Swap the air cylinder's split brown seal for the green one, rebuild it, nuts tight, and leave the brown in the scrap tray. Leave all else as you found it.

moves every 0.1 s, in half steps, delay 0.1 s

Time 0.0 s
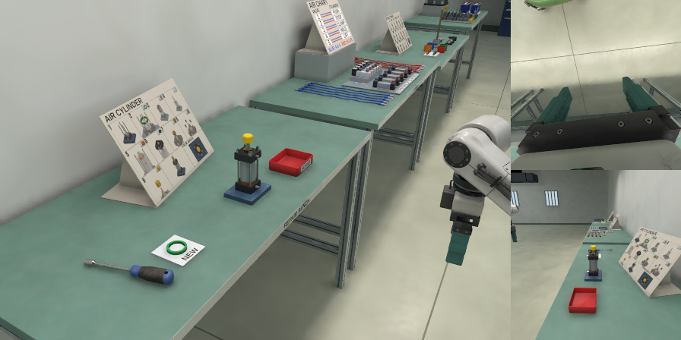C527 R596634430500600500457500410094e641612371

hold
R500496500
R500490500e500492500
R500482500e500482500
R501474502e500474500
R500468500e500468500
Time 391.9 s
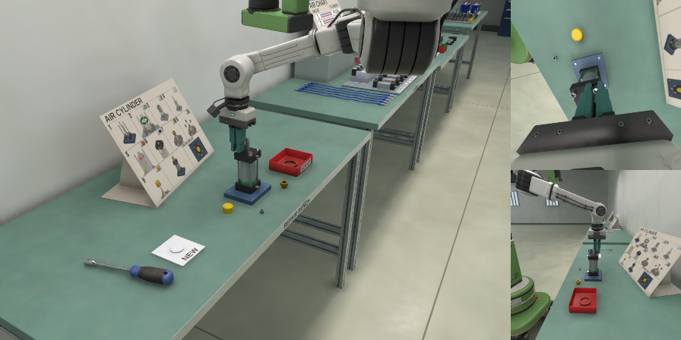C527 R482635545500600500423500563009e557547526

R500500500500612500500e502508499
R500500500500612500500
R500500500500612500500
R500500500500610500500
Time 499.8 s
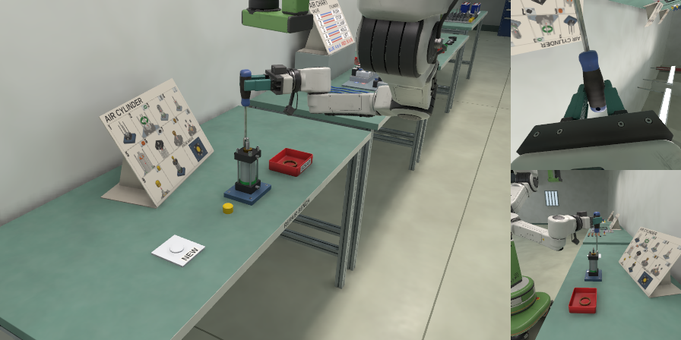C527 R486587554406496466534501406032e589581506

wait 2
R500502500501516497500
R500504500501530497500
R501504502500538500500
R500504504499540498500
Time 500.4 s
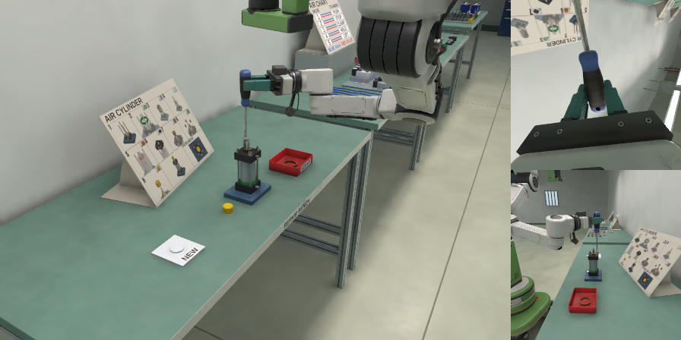C527 R485587554403497476524501403032e593584502

R500504504499542498500
R500504504499542498500
R503504505499540498500
R503504505500540500500
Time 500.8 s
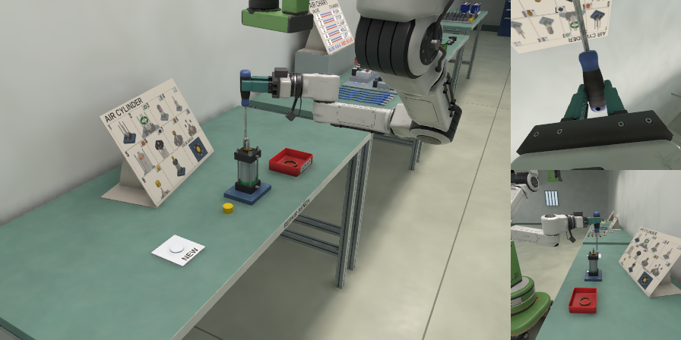C527 R485587554400497503497501400032e600591491

R503504505500542500500
R503504505500542500500
R503504505500542500500
R503502505500542500500
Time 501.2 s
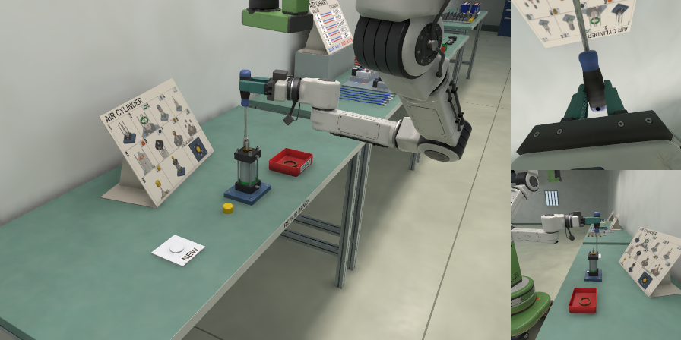C527 R485587555404497529471501404032e602597482

R503502505500544500500
R505502504500544500500
R506502506500544500500
R506502506498542501500e486514494
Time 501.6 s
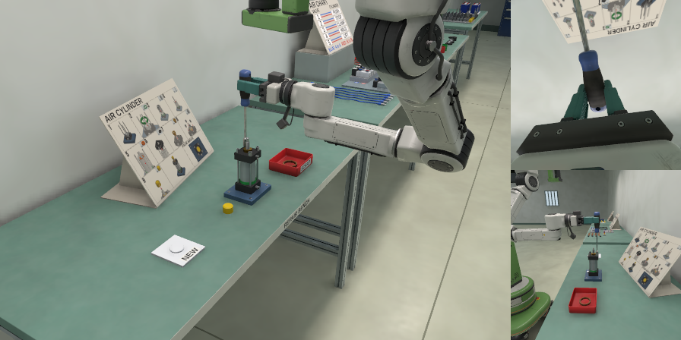C527 R485587555416497554446501416032e602601477

R505502504500528500500e487510498
hold
R504502503500508500500
hold
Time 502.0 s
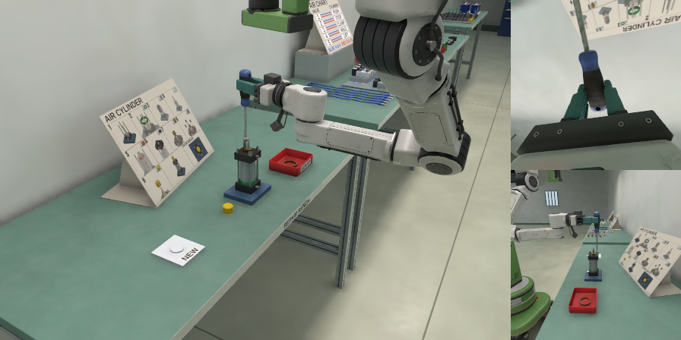C527 R486587556425497567433501425032e601602476

hold
R503500501500496500500
R502498499500486500500
R502492499500486500500
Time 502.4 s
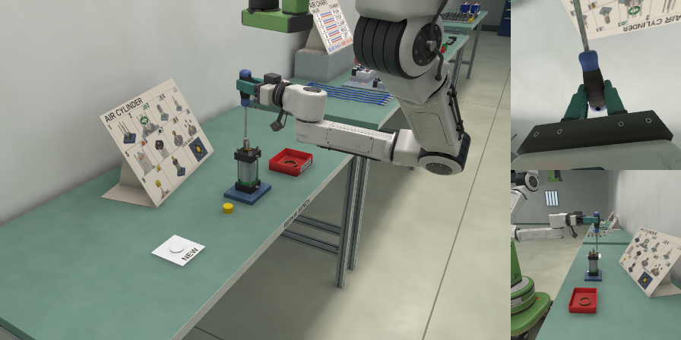C527 R486587556424497565435500424032e601602476

R500488500
R499484498
R499482498
R499468498504498498500
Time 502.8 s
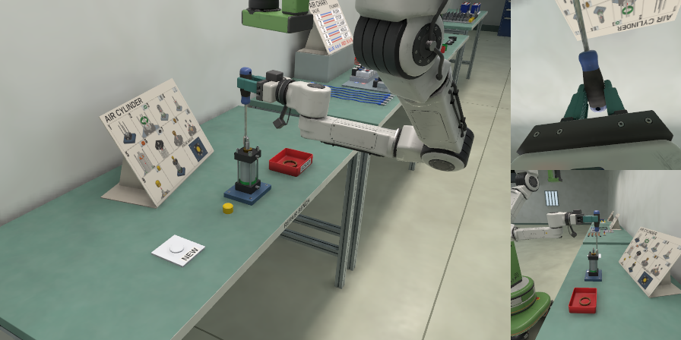C527 R486585556421497561438500421032e603599478

R497456495507496496500
R486450482521486489500
R471454463535474481500
R455482445540464472500
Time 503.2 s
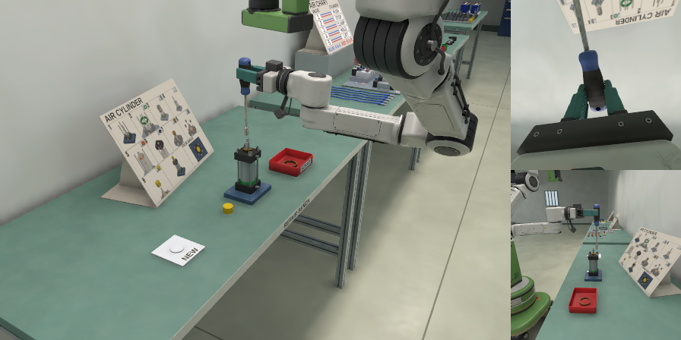C527 R485577554418496558442508419032e606592484

R447514431537460467500
R442540422531456465500
R442554417527456465500
R445560414527454465500
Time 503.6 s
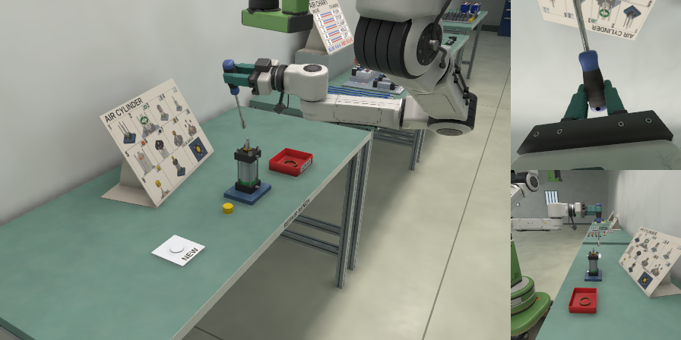C527 R474578541406504533471540413032e607583492

R447564410525452466500
R449568409526452468500e459456558
R451570408527452470500e447460558
R454572409527450470500e437466556
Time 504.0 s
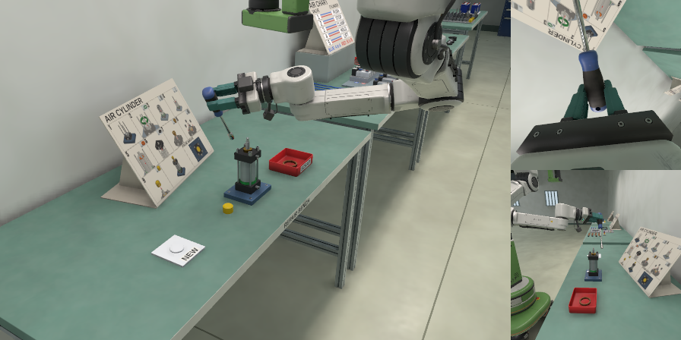C527 R463592522403523502512558420032e601573504

R458574409526450472500e424464557
R461576410527448474500
R464576411528448476500
R465578410532448479500
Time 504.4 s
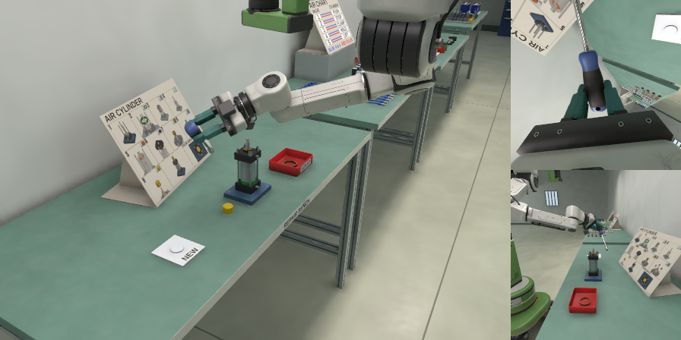C527 R454607503414544475550566443032e586567515

R470578410532446479500
R473576412533444480500
R477574415533444480500
R480572416534444482500
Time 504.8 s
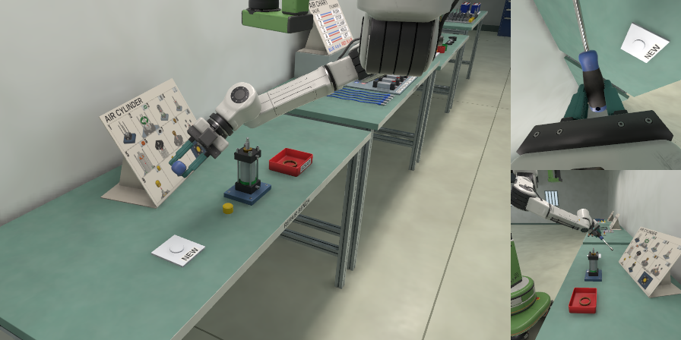C527 R448624485435563457574565484032e563561523

R483568418534444484500
R485564422535442486500
R487558425536442487500e362478474
R491552428536442487500e362474463
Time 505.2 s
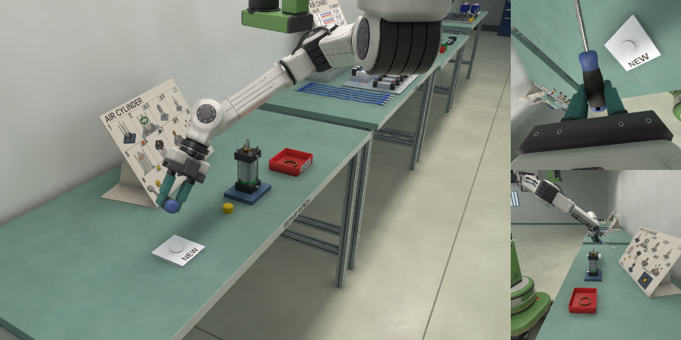C527 R444640465467582454577552537032e527555521

R491548432539442488500
R490546439540442490500
R491548446542444489500
R493556456544450490500
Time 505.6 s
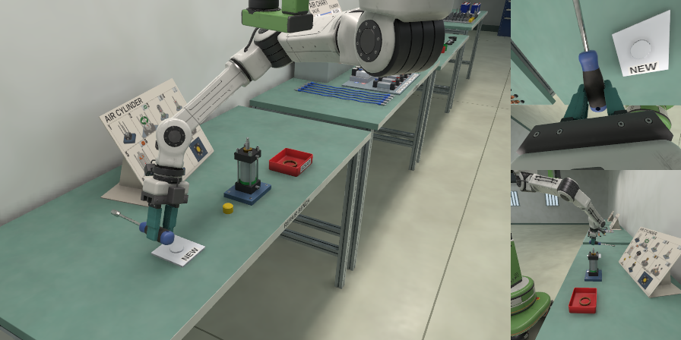C527 R442650453488593467560534573032e506550512

R493564465543454491500e403516411
R497566481534468491500e435538426
R499562494524482494500e465548446
R500548500514492497500e489542472
